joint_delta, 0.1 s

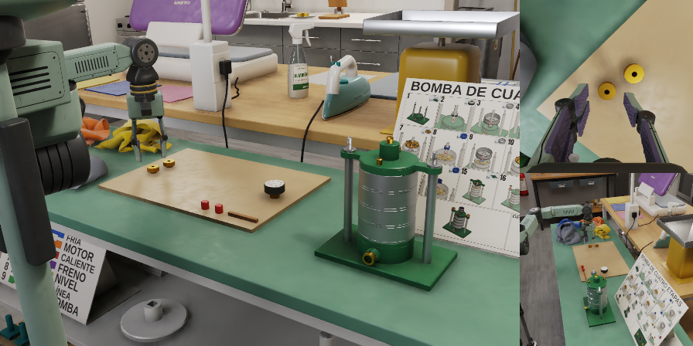R joints -78 97 85 95 83 94 115, 686 271 65, 0 0 -100, 74 -67 0, 48. Torso joints 618. Base. Camera -210 -719 495, 75 55 -36, 58 -81 -4

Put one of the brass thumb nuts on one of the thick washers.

R500491510506510490495500 B500500500
